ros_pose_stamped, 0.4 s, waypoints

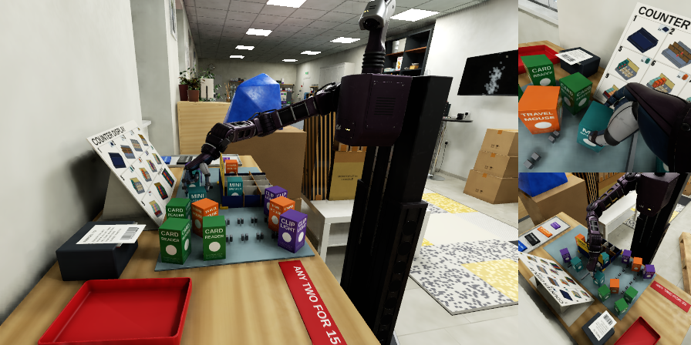R 614 36 96, -5 41 -91, 99 11 0, 30, tips 13 10 105, 12 69 105, 5 37 57, -8 34 52, -17 33 47. Base. Camera 583 772 386, -21 -93 -30, -98 21 4
pose: {position: {x: 0.6142, y: 0.0357, z: 0.0958}, orientation: {x: -0.652, y: -0.729, z: -0.139, w: 0.157}}
gripper: {position: 0.0301}
thumb: {thumb_x: 0.0127, thumb_y: 0.0100, thumb_z: 0.1045}
index: {index_x: 0.0123, index_y: 0.0690, index_z: 0.1053}
middle: {middle_x: 0.0052, middle_y: 0.0365, middle_z: 0.0574}
ring: {ring_x: -0.0084, ring_y: 0.0335, ring_z: 0.0519}
little: {little_x: -0.0175, little_y: 0.0333, little_z: 0.0468}
base: {forward: 0.0000, left: 0.0000, turn_left: 0.000}

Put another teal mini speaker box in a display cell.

pose: {position: {x: 0.6079, y: 0.0375, z: 0.1144}, orientation: {x: -0.648, y: -0.732, z: -0.138, w: 0.156}}
gripper: {position: 0.0153}
thumb: {thumb_x: 0.0137, thumb_y: 0.0249, thumb_z: 0.1025}
index: {index_x: 0.0137, index_y: 0.0529, index_z: 0.1032}
middle: {middle_x: 0.0052, middle_y: 0.0366, middle_z: 0.0537}
ring: {ring_x: -0.0083, ring_y: 0.0334, ring_z: 0.0487}
little: {little_x: -0.0175, little_y: 0.0333, little_z: 0.0436}
base: {forward: -0.0001, left: 0.0002, turn_left: 0.000}
